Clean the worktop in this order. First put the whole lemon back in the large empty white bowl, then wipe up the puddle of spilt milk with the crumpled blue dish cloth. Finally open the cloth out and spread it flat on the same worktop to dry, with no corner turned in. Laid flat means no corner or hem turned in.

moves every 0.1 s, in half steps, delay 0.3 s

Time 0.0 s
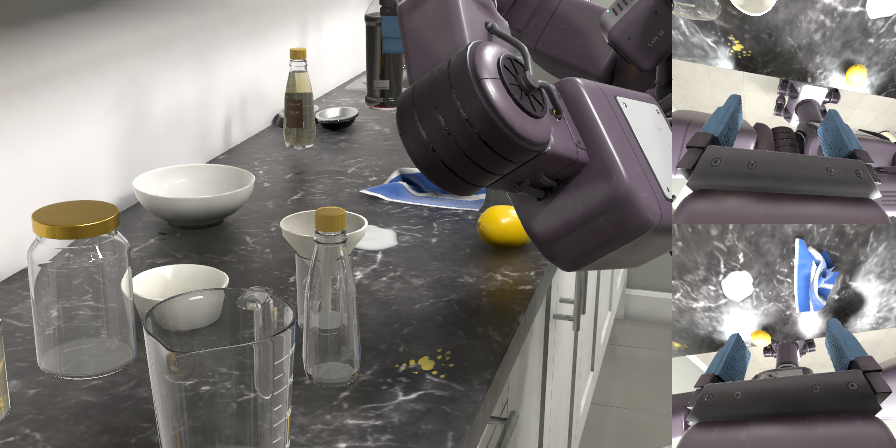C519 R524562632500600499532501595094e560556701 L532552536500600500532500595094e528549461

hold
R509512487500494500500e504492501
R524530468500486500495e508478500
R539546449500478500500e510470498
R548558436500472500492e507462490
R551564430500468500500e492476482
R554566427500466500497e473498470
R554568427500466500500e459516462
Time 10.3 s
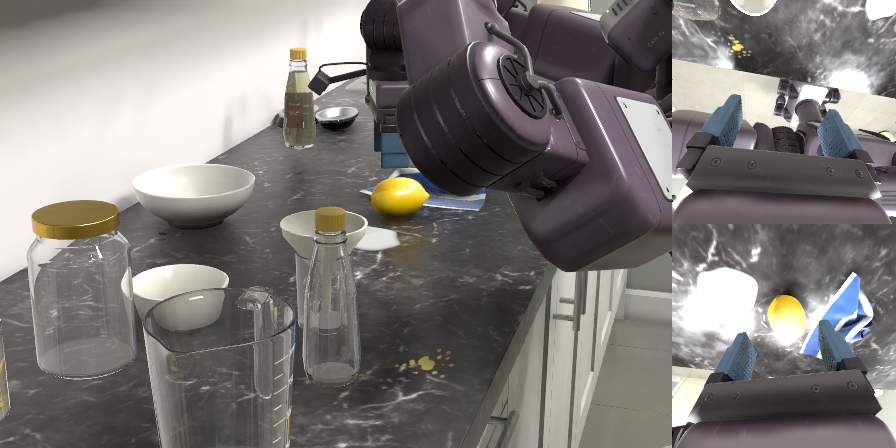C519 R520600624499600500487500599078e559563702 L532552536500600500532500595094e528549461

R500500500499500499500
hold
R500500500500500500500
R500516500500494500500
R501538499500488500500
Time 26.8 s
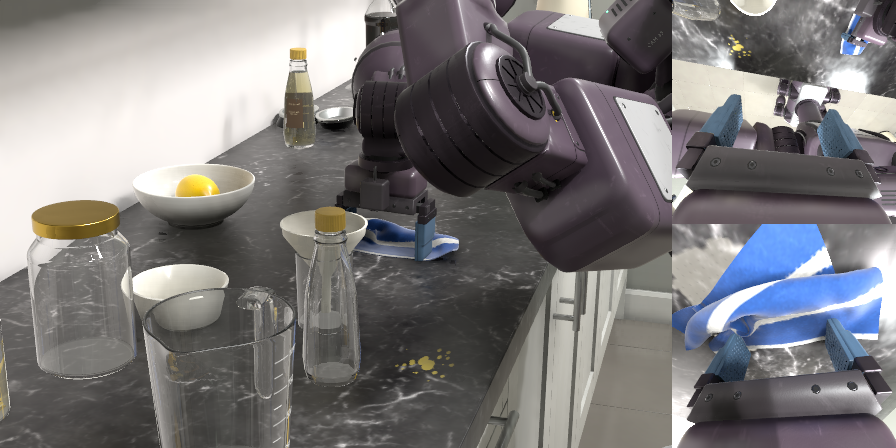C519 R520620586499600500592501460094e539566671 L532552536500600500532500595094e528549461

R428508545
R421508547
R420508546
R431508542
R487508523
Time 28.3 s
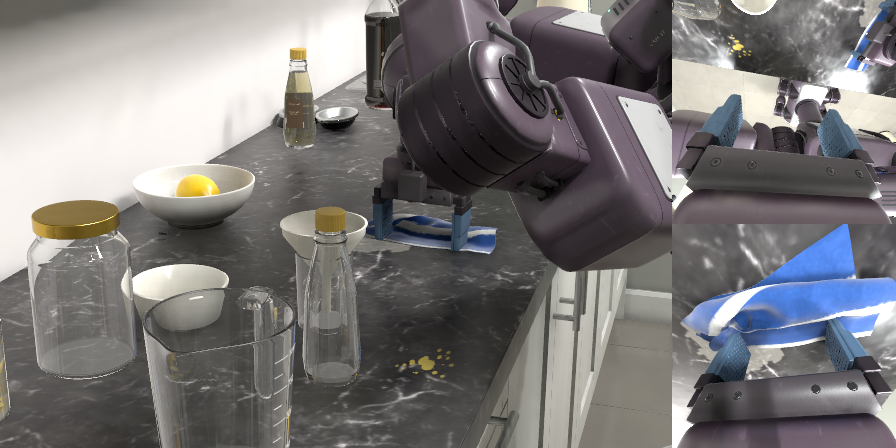C519 R526620596499600500592501460094e544565681 L532552536500600500532500595094e528549461

R430510544
R488510525e509500514
R550508502
R583508490
R590508488
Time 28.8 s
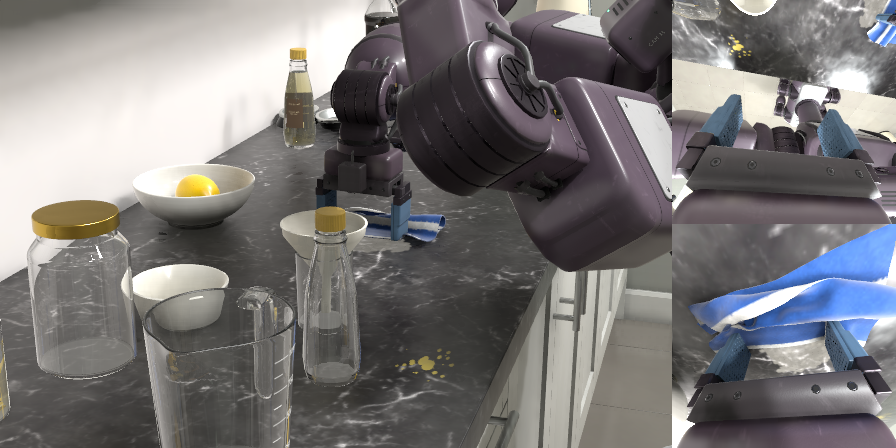C519 R509621607499600500591501460094e546567685 L532552536500600500532500595094e528549461

R591508487
R580508490
R523508510e508498512
R462510533e511502518
R428510545500500497500e512506519
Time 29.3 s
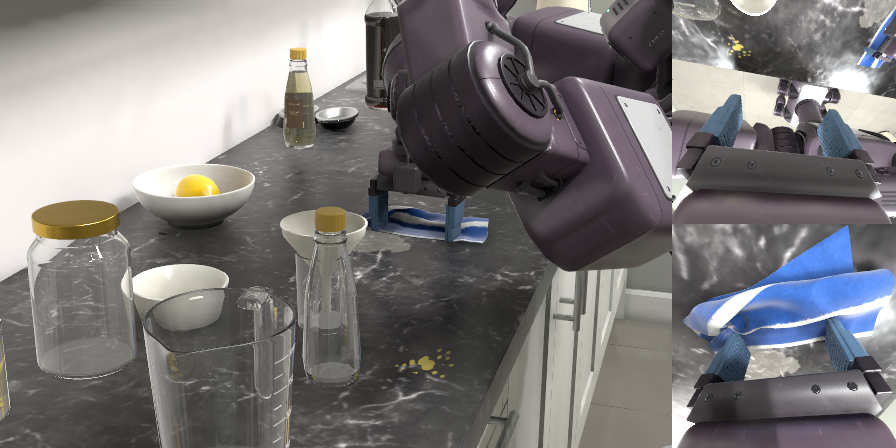C519 R530620604499600500592501460094e549566689 L532552536500600500532500595094e528548461

R421508547
R421510547
R434510545
R496510534
R562510524
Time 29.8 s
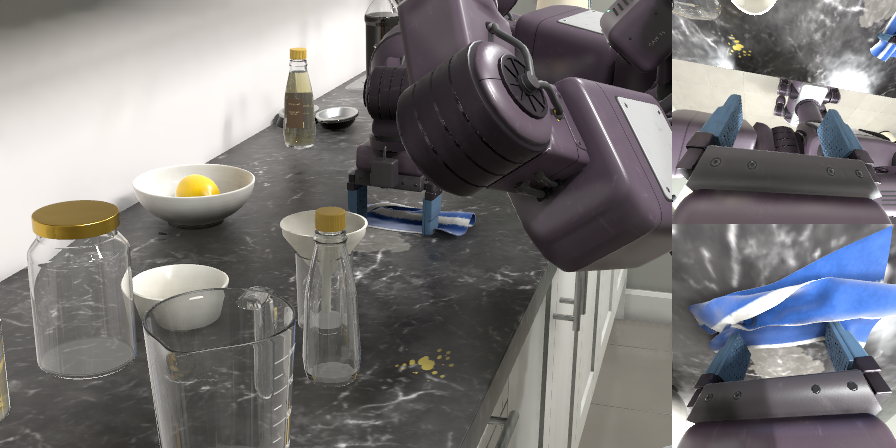C519 R515621614499600500592501460094e551566693 L532552536500600500532500595094e528549461

R601508517
R610508517e538492541
R610510514e538490538
R601508514e535492533
R567508510
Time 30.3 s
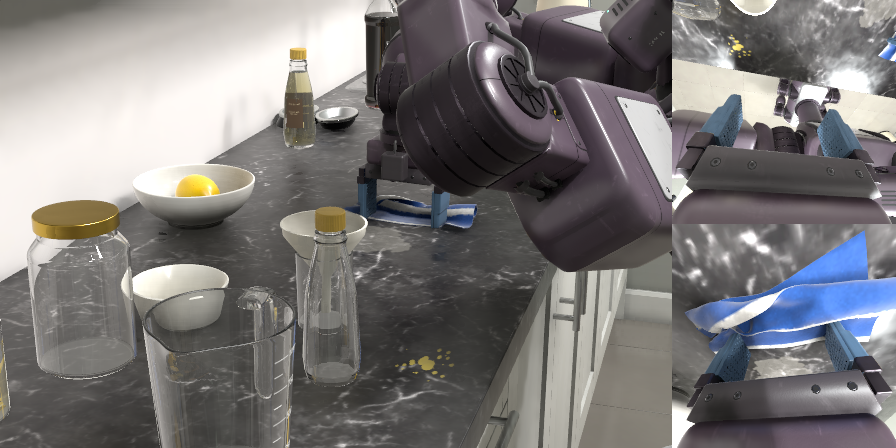C519 R528621620499600500592501460094e558565701 L532552536500600500532500595094e528549461

R528510505
hold
hold
R470508497
R437508491
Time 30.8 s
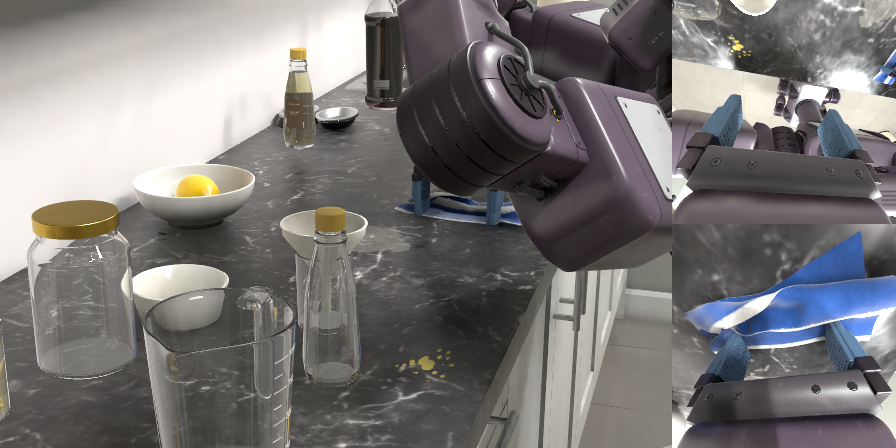C519 R542621622499600500592501460094e563564706 L532552536500600500532500595094e528549461

R419510488
R419510488
R419508488e469508469
R417510486e469506466
R416510488
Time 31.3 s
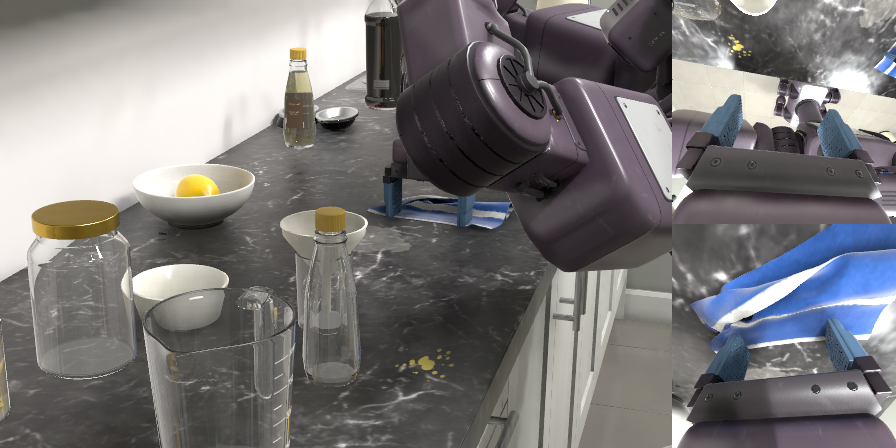C519 R528621619499600501592501460094e558566700 L532552536500600500532500595094e528549461

R429508486
R482508475
R538510462
R572508455
R580508454e492496488
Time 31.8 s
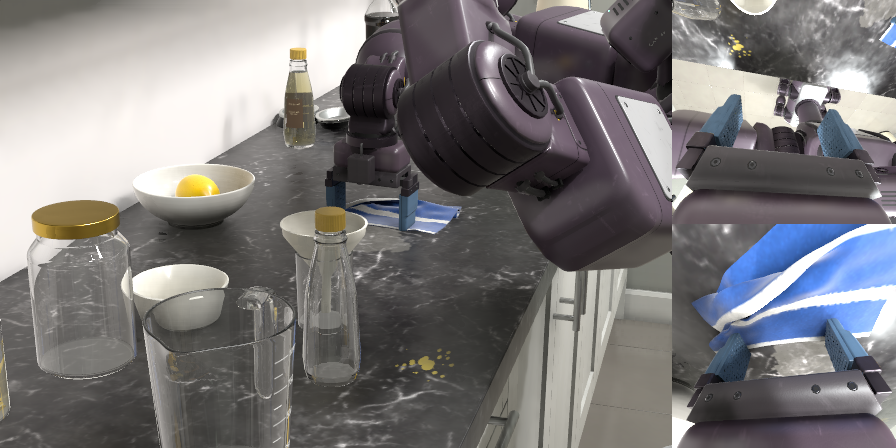C519 R511621615499600501591501459094e551566692 L532552536500600500532500595094e528549461

R579508456e490494485
R568508459e488498481
R513508477e490504485
R453508498e491508489
R418510512e491512492
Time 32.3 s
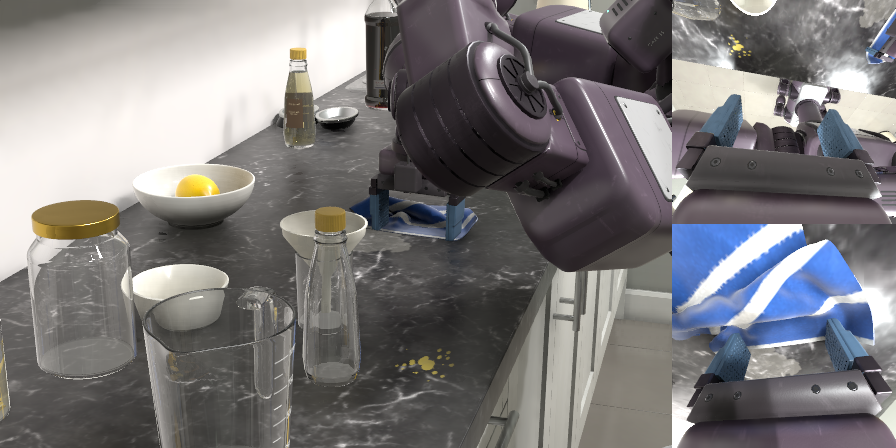C519 R530621604499600500592501460094e548565688 L532552536500600500532500595094e528549461

R410508515
R410508515
R421510512
R476510491
R536508470
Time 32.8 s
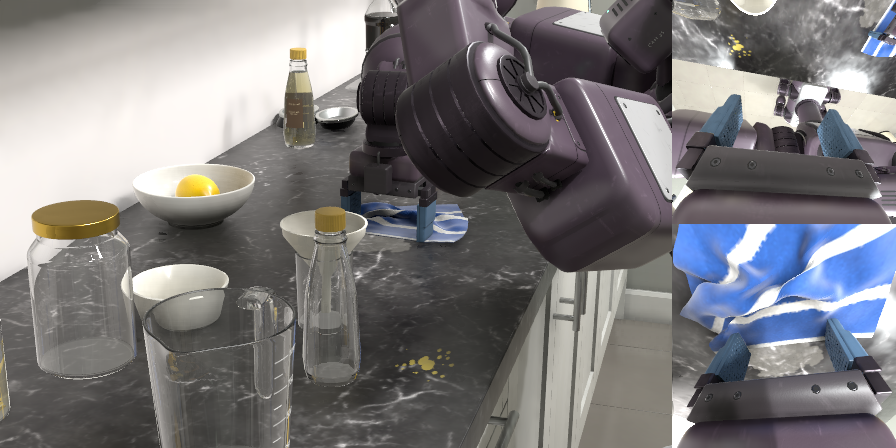C519 R512620605499600500592501460094e546567685 L532552536500600500532500595094e528549461

R572508458
R580508454e492494485
R580508454e491492481
R569508458
R513508477
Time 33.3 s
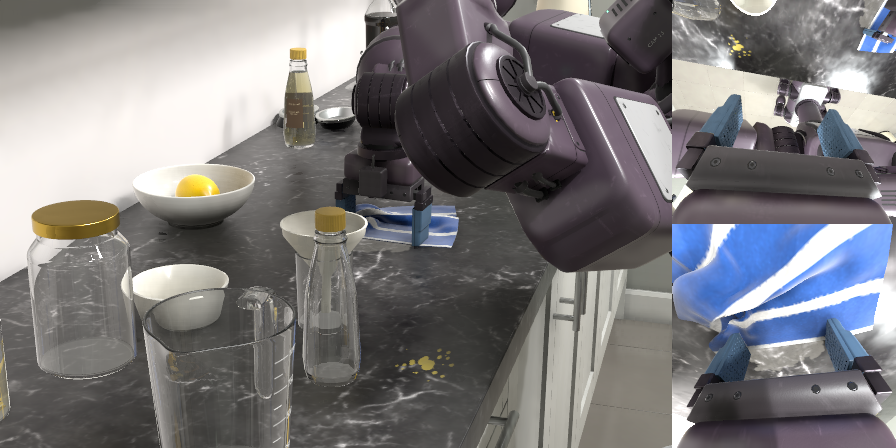C519 R519620598499600500592501460094e544566681 L532552536500600500532500595094e528549461

R452508499
R417508513
R410508515
R410508515
R420508510
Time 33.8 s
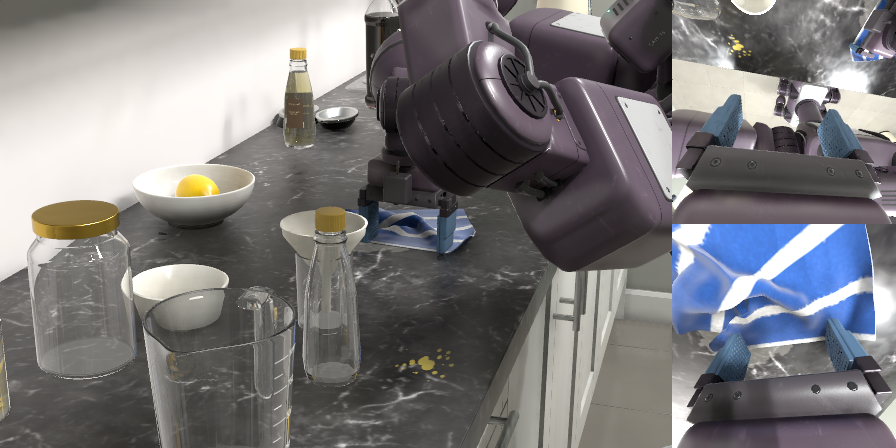C519 R518620594499600500592501460094e542566677 L532552536500600500532500595094e528549461

R476508491e492502485
R537508469e495496487
R573508456e495496487
R580508454e494498483
R579508456
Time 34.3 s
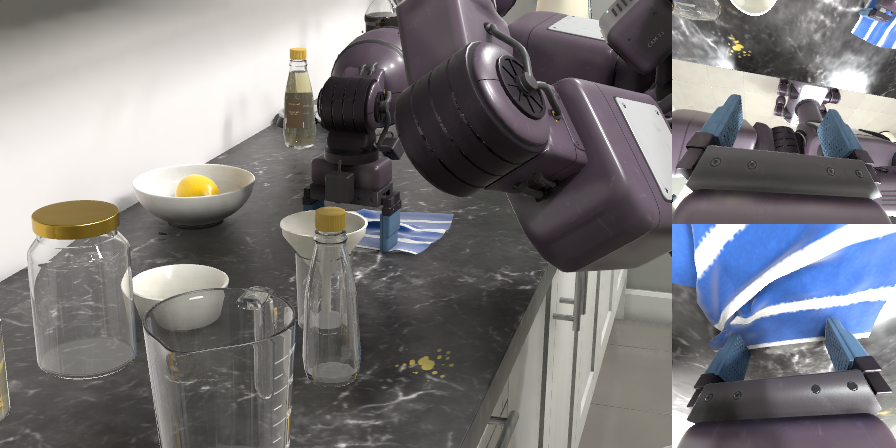C519 R508620593499600500591501460094e540567673 L532552536500600500532500595094e528549461

R568508459
R513508477
R452508499
R417508513
R410508515
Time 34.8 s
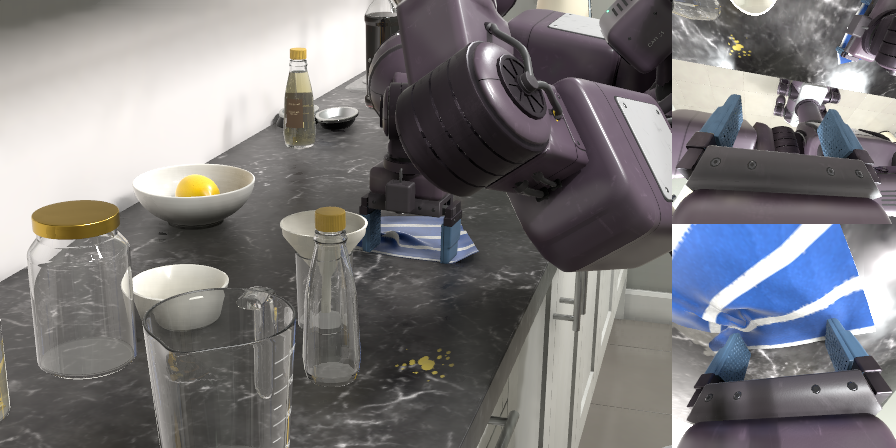C519 R523620583499600500592501460094e538566668 L532552536500600500532500595094e528549461

R410508512
R420508513
R475508507
R534508499e503496511
R569508493e506492517
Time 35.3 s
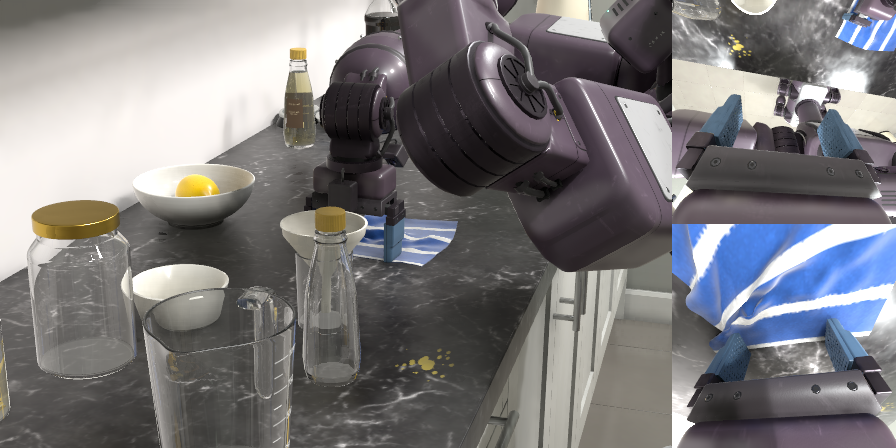C519 R504620586499600500592501460094e537568666 L532552536500600500532500595094e528549461

R576508491
R575508493
R565508497
R511508521
R452508546
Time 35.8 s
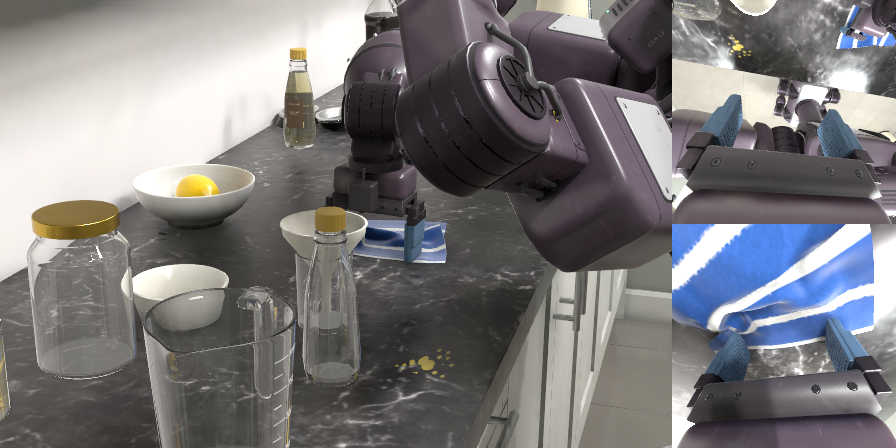C519 R516620585499600500592501460094e538566669 L532552536500600500532500595094e528549461

R418508563
R423508560
R476508541
R535510518e512496525
R568508506
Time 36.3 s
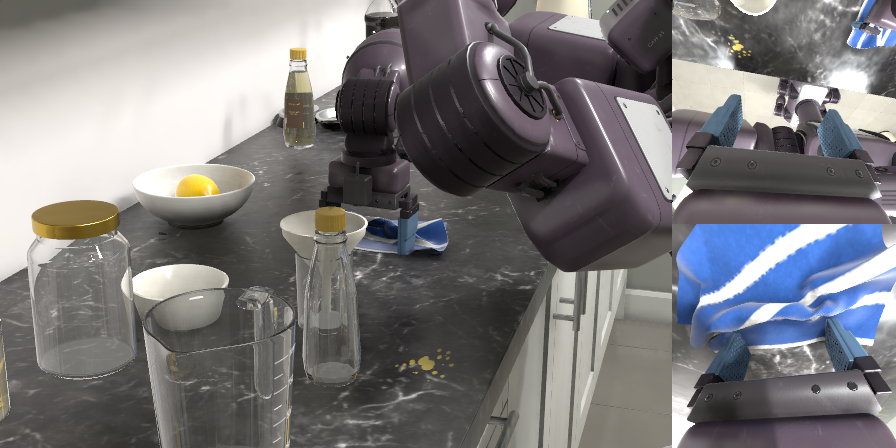C519 R508620593499600500592501460094e540567673 L532552536500600500532500595094e528549461

R575508501
R574508500
R569508502
R545508501
R518508501
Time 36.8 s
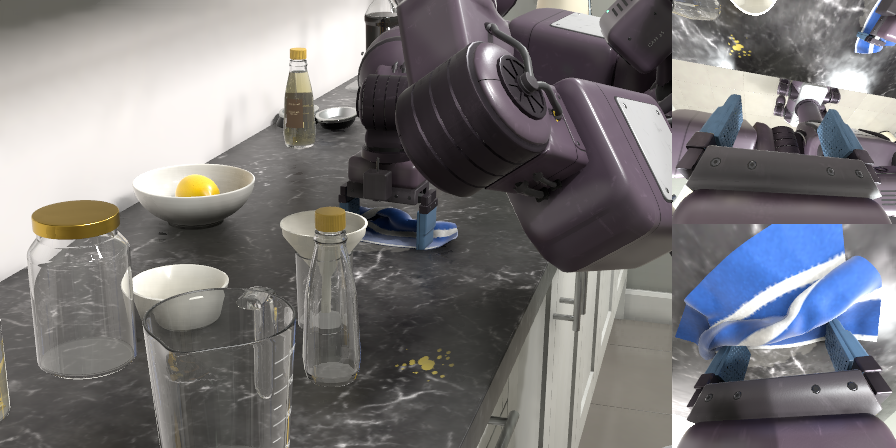C519 R518620597499600500592501460094e543566680 L532552536500600500532500595094e528549461

hold
hold
hold
R471508528
R440508553
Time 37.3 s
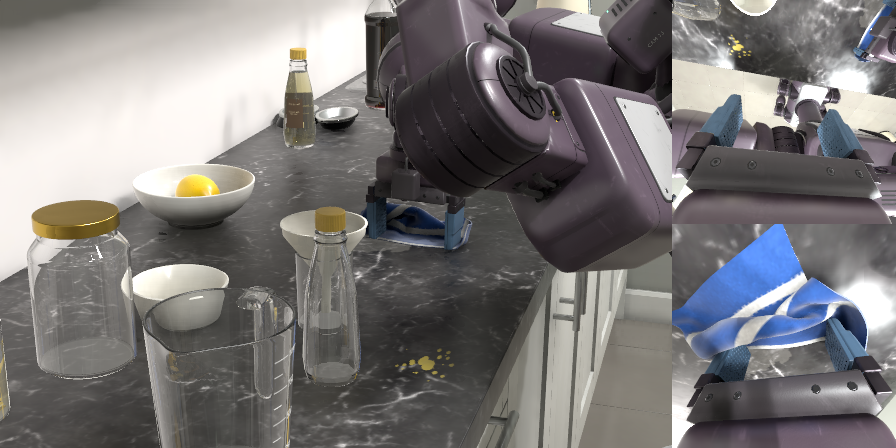C519 R526620597499600500592501460094e544566682 L532552536500600500532500595094e528549461

R422510570e520506535
R430510566e518504530
R484510553
R541510538
R573508533
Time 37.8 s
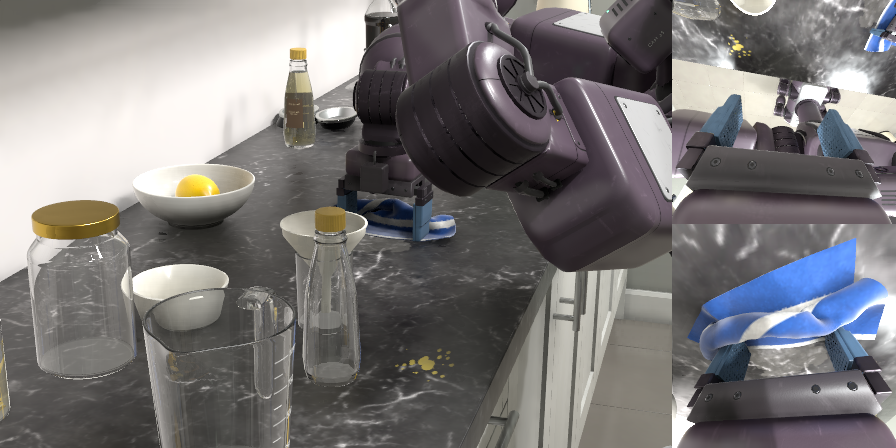C519 R512620608499600500592501460094e548566688 L532552536500600500532500595094e528549461

R582508529
R582510529
R582508529
R582508529e538492538
R576508527e537492534
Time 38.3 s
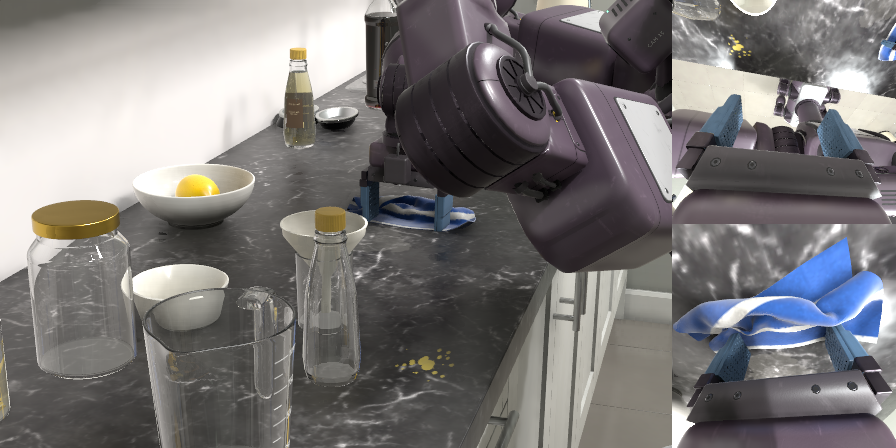C519 R528621617499600500592501460094e556565699 L532552536500600500532500595094e528549461

R550508516
hold
R506508503
hold
R497508500
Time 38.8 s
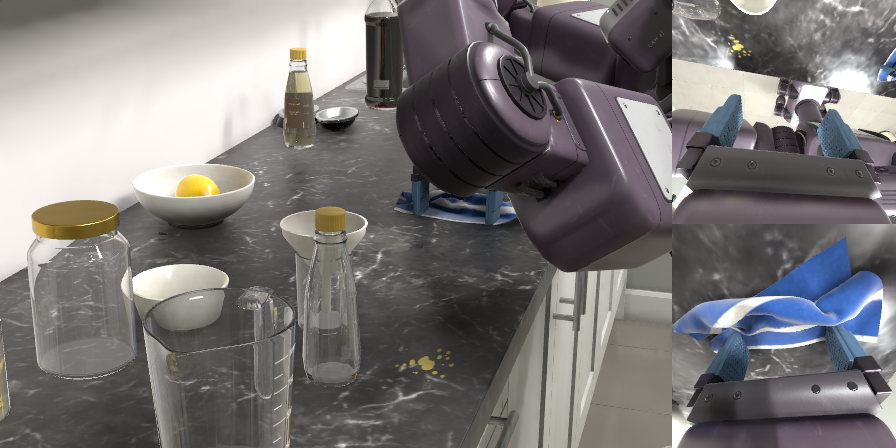C519 R542621622499600500592501460094e563564706 L532552536500600500532500595094e528549461

R469508493
R436508487
R417510483
R416510482e466508466
R416508482
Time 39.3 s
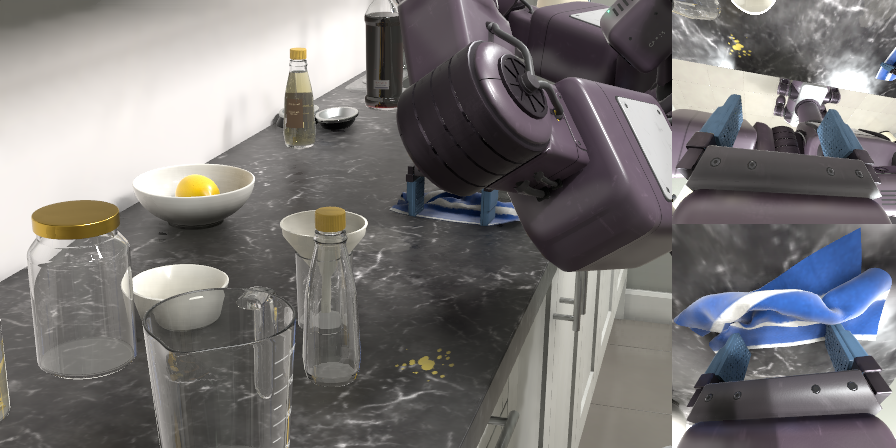C519 R536621620499600500592501460094e560565703 L532552536500600500532500595094e528549461

R416510482
R416510482
R426508480
R478508471
R535508462
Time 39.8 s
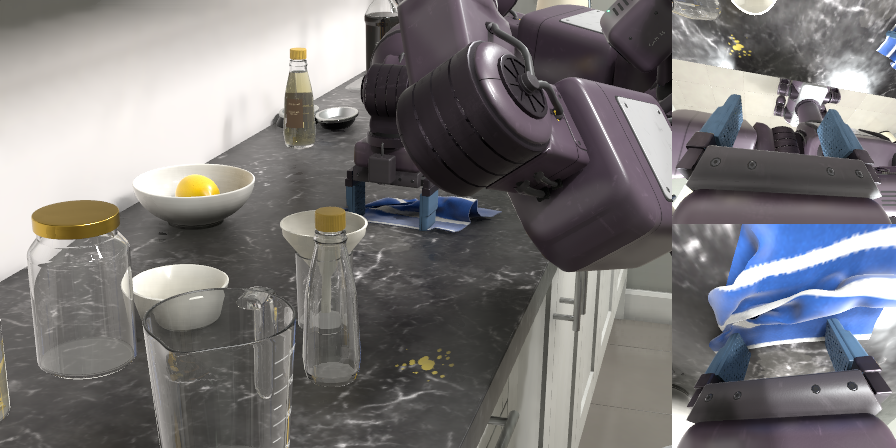C519 R514621615499600501591501460094e552566693 L532552536500600500532500595094e528549461

R570508456e494496489
R576508456e492494488
R576508456e490496485
R565508462e489500482
R513508480
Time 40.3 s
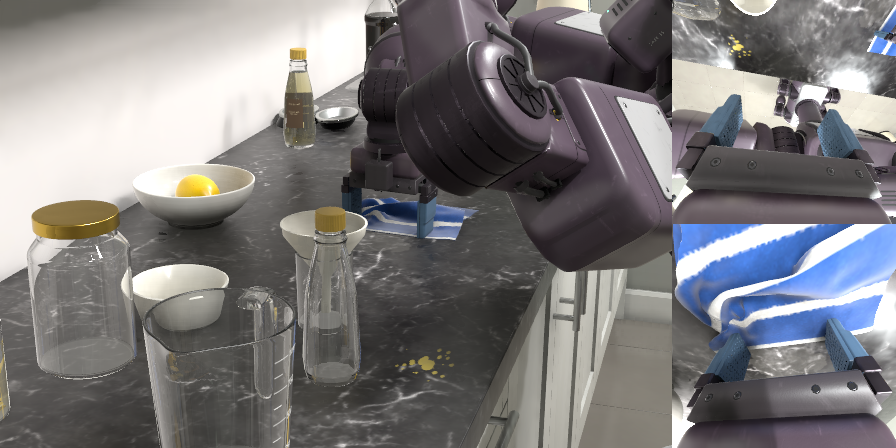C519 R521621606499600500592501460094e548565688 L532552536500600500532500595094e528549461

R456508497
R420510510
R413508515
R414508513
R424510509
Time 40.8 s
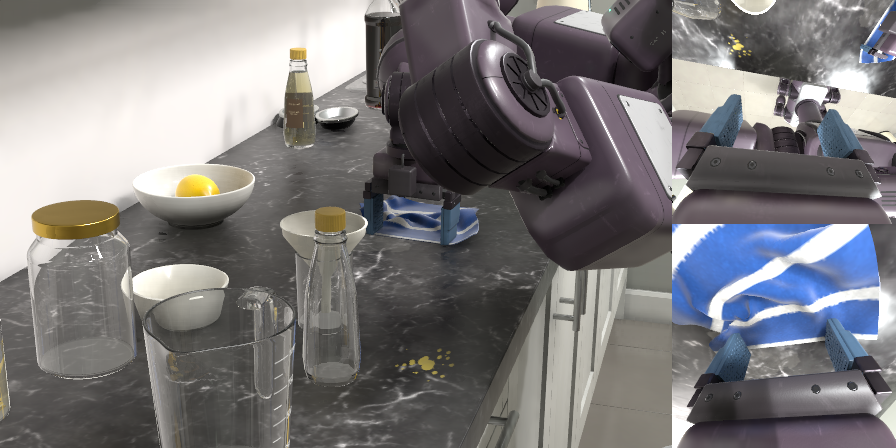C519 R520621602499600500592501460094e546566685 L532552536500600500532500595094e528548461

R477510490
R534508469e492496488
R568508456e492492485
R575508452
R576508453
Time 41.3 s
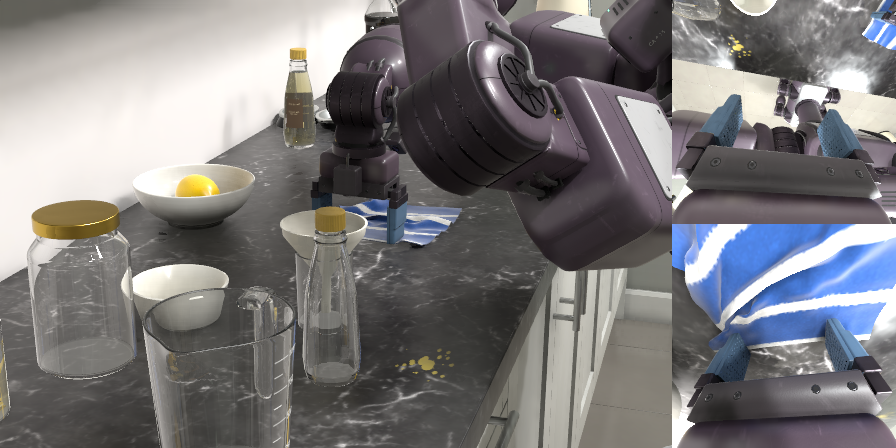C519 R510620601499600500592501460094e544567681 L532552536500600500532500595094e528549461

R565508456
R510508474
R453508495
R420508507
R413508509
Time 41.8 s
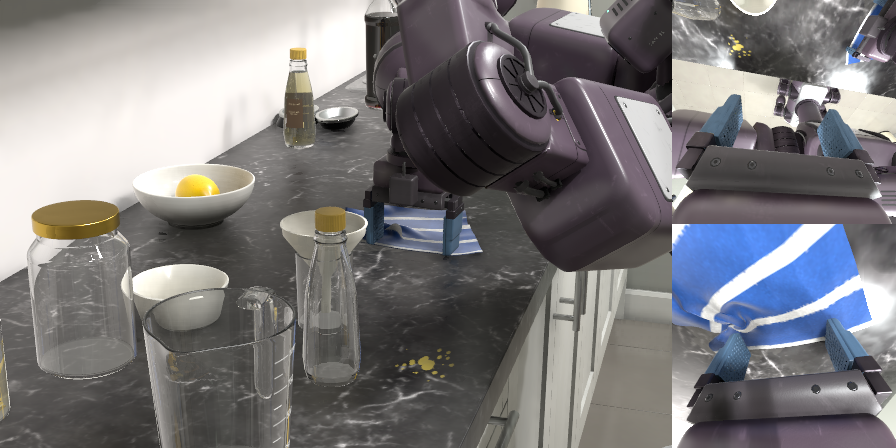C519 R525620591499600500592501460094e542566676 L532552536500600500532500595094e528549461

R413508509e492508482
R422508507e491506481
R477508495e494504489
R536508479e498502496
R568508470e500500497
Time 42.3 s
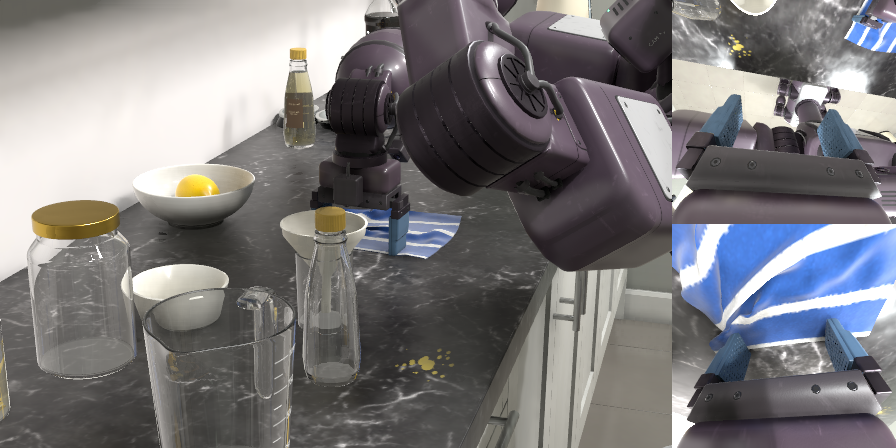C519 R504620592499600500592501460094e539567671 L532552536500600500532500595094e528549461

R578508469e498500496
R577508470e497500494
R566508476e497500492
R521508503e503502508
R473508535
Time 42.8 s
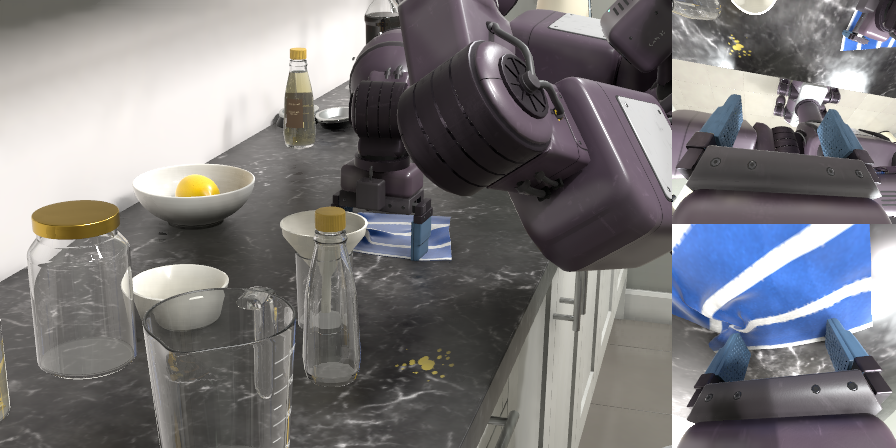C519 R518621586499600500592501460094e539566670 L532552536500600500532500595094e528549461

R444508555
R437508559
R437508559
R447508554
R492510539
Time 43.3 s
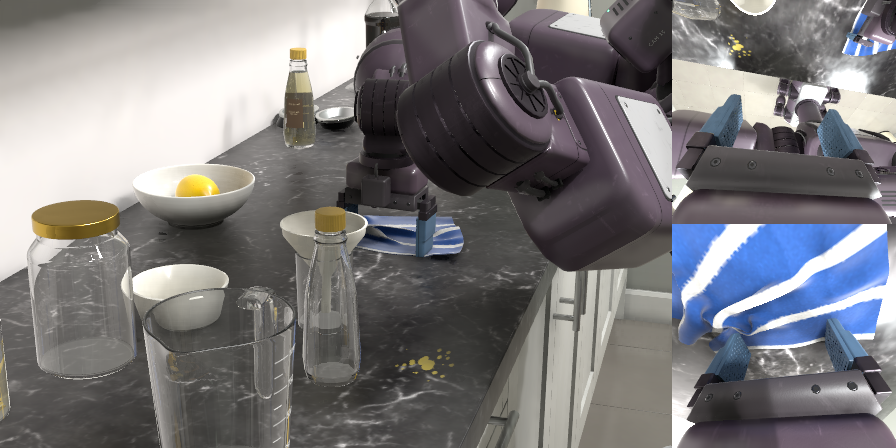C519 R513620593499600500592501460094e541567675 L532552536500600500532500595094e528549461

R542510522
R571508511
R578508510e517494529
R577508508e517492526
R575508513e518496528
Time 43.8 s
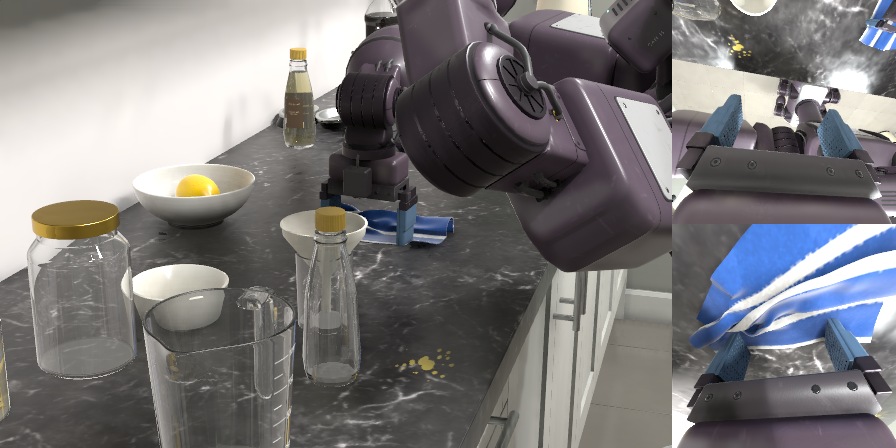C519 R514620601499600500592501460094e545567683 L532552536500600500532500595094e528549461

R566508531e526500540
R556508552e536500552
R549508562e545500561
R549508562e549500559
R549508562e553500557
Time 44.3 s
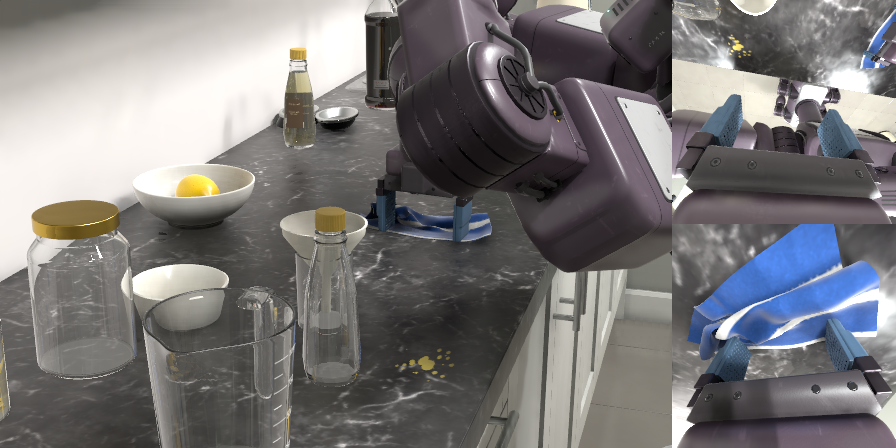C519 R531621608499600500592501460094e551565692 L532552536500600500532500595094e528549461

R546508559e553500555
R530508538e535500535
R512508517
hold
hold
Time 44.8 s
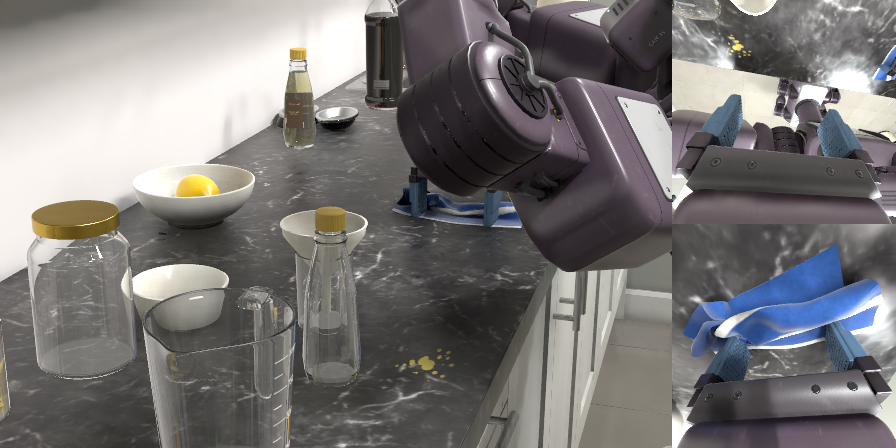C519 R542621621499600500592501460094e563564705 L532552536500600500532500595094e528549461

hold
hold
hold
hold
R463508493
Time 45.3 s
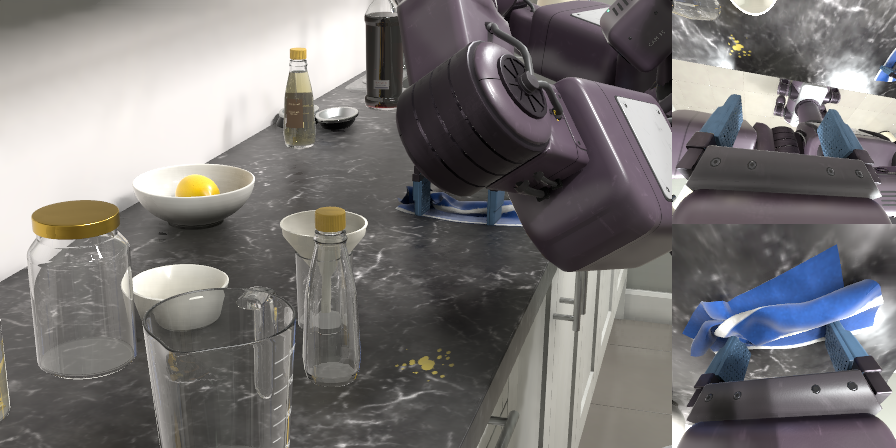C519 R542621622499600500592501460094e563564706 L532552536500600500532500595094e528549461

R423508486
R402510480
R403510478
R403508478e460508458
R413510476
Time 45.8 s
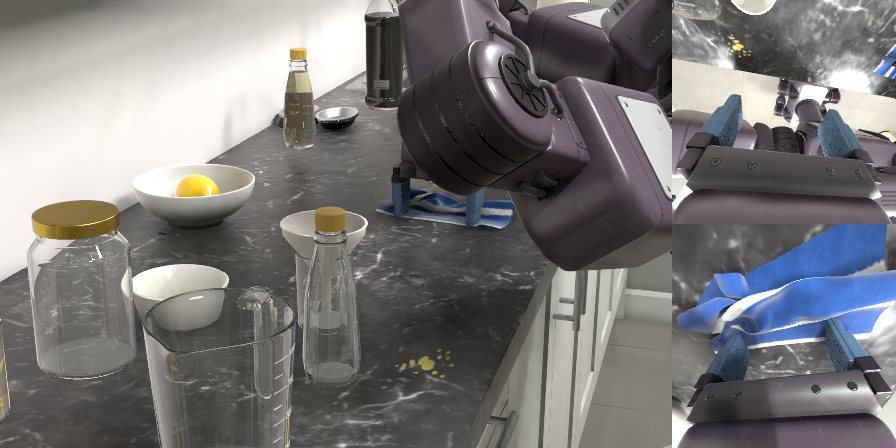C519 R529621619499600500592501460094e558565701 L532552536500600500532500595094e528549461

R472510460
R539508440
R577508429
R571508432
R508508456e479500464
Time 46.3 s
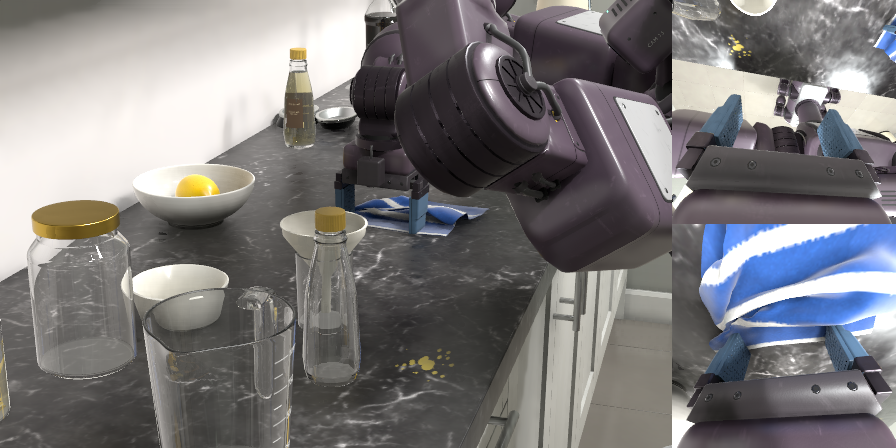C519 R516621612499600501591501460094e551566692 L532552536500600500532500595094e528549461

R438508481e480504468
R399508494e480510468
R405508491
R466508469
R535508445
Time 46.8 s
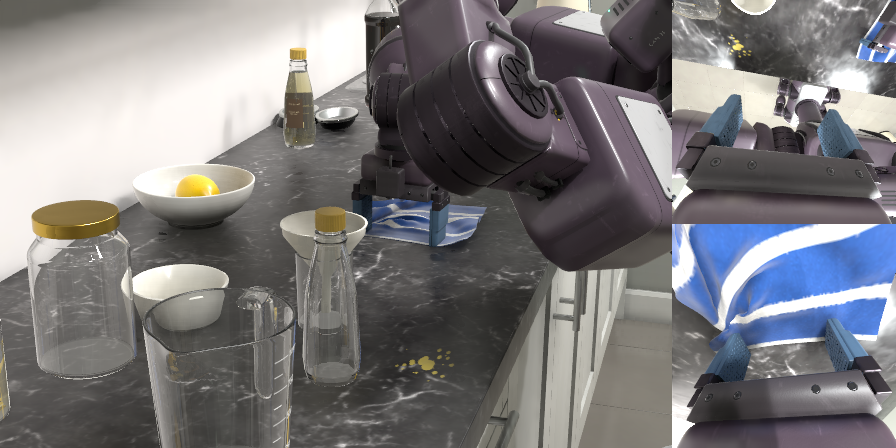C519 R515620600500600500592501460094e544566681 L532552536500600500532500595094e528549461

R575508431
R571508432
R510508454
R441508478
R405508491e489508468
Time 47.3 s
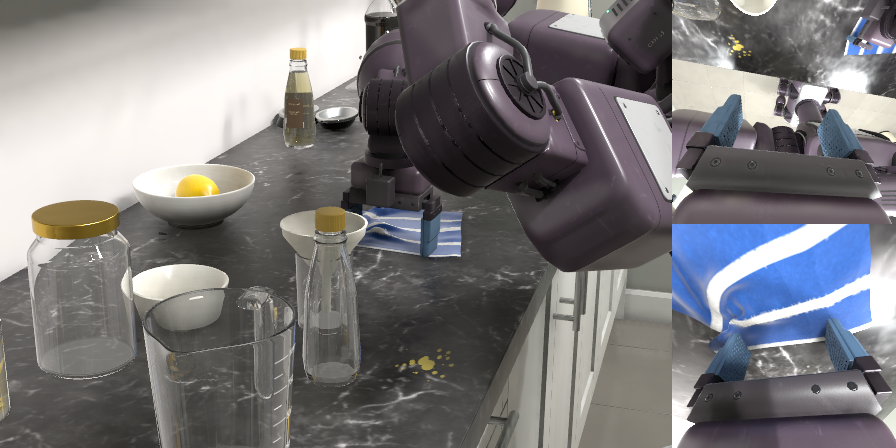C519 R521620587499600500592501460094e539566672 L532552536500600500532500595094e528549461

R406508489
R452508469
R501508446
R529508434
R533508435
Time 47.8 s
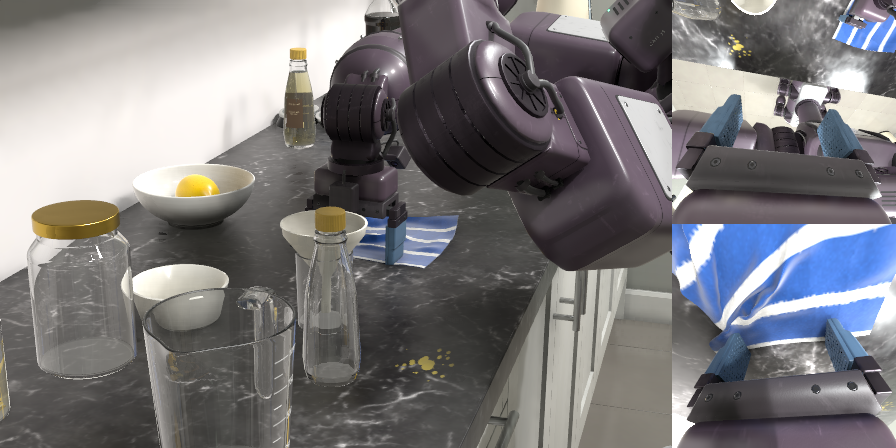C519 R505621581500600501591501459094e536567662 L532552536500600500532500595094e528548461

R522508458
hold
hold
hold
R500476500499494499500
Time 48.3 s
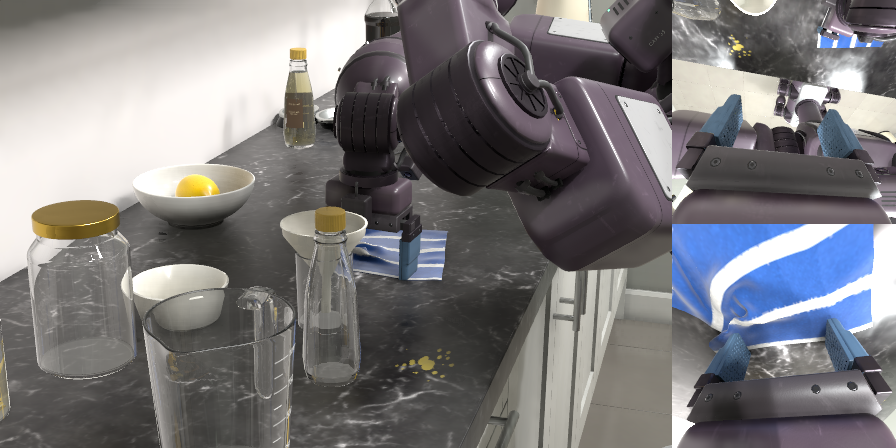C519 R510621570499600500592501460094e534567653 L532552536500600500532500595094e528548461

R497448503499488499497
R493446510499478499500
R492464514499470499495
R489482517501464499500
R489488517501462499497
